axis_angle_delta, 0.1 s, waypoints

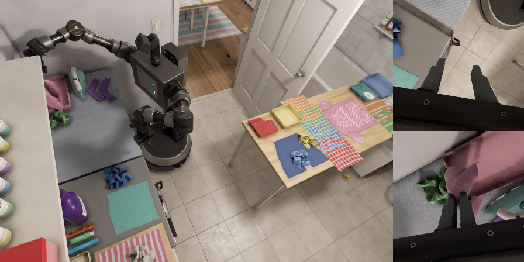R 648 -444 1120, 19 -7 -98, -53 -85 -5, 7. L 407 317 1002, 0 0 -100, -100 4 0, 44. Base. Camera 761 974 2238, -45 -34 -83, -71 70 9

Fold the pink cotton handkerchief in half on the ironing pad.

right position: 0.6 -0.9 -3.4; rotation: -0.13 0.02 0.99 1.7; gripper: 0.6
left position: -0.1 0.1 0.0; rotation: -0.32 0.94 0.11 0.6
base: 0.0 0.0 0.1
